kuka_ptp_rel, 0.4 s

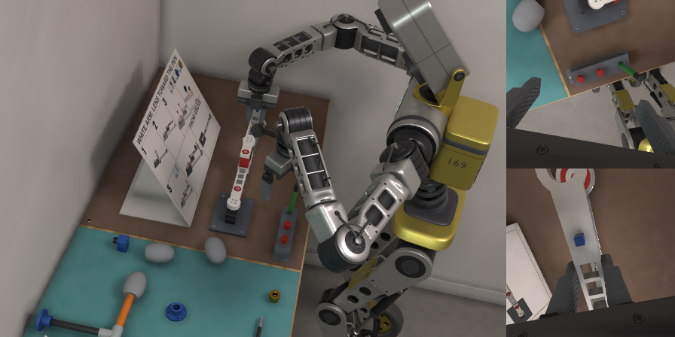R joints 89 13 -93 75 -90 87 -40, 497 -24 952, 0 0 -100, -98 -21 0, 26. L joints 53 81 -24 129 107 -108 31, 304 311 1087, 5 -13 -99, -31 -94 11, 110. Torso joints 430. Base. Camera 25 1474 2219, 21 -70 -68, -92 -38 10

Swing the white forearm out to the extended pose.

R: PTP_REL {A1 -0.21, A2 -0.06, A3 -0.11, A4 -0.11, A5 -0.14, A6 -0.18, A7 -0.04}
R: GRIP(0.0)
L: PTP_REL {A1 13.92, A2 -4.84, A3 -12.34, A4 4.75, A5 -2.03, A6 -0.28, A7 2.10}
SET_torso({t1 2.0})
